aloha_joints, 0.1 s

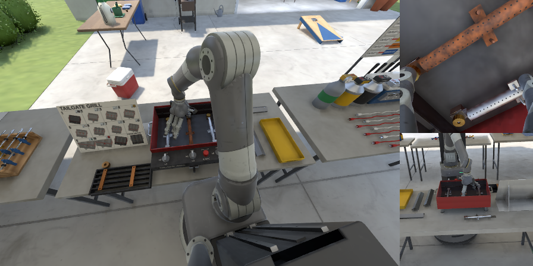R joints 0 27 13 107 -18 57 -140, 556 109 116, -5 5 -100, -74 67 7, 152, tips 0 -87 178, 30 125 157, 0 90 178, -30 125 157. Torso joints 655. Base. Head -15 55. Camera 8 138 774, 55 -15 -82, -26 -97 0
[0.003, 0.464, 0.226, 1.869, -0.319, 1.002, -2.437, 1.00, 0.000, -0.087, 0.178, 0.030, 0.125, 0.157, 0.000, 0.090, 0.178, -0.030, 0.125, 0.157, 0.655, 0.000, 0.000, 0.000, -0.263, 0.960]

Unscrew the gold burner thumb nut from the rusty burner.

[0.015, 0.495, 0.230, 1.836, -0.310, 1.031, -2.461, 1.00, 0.000, -0.094, 0.175, 0.030, 0.124, 0.158, 0.000, 0.090, 0.178, -0.030, 0.124, 0.157, 0.655, 0.000, 0.000, 0.000, -0.265, 0.959]
